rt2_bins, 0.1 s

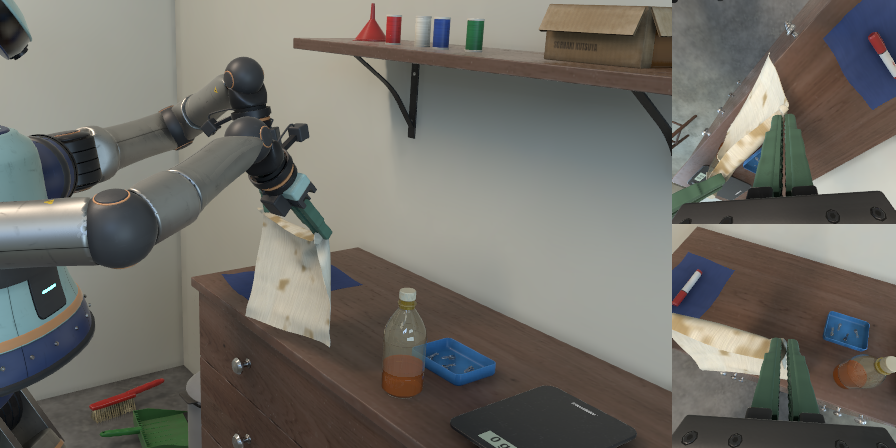R 487 238 227, 36 60 -72, 86 -51 0, 6. L 367 352 232, 20 0 -98, -6 100 -1, 2. Camera 727 -935 581, -17 95 -28, 98 19 3

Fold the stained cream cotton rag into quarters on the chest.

0 128 128 128 128 128 128 232 128 128 128 128 128 128 239
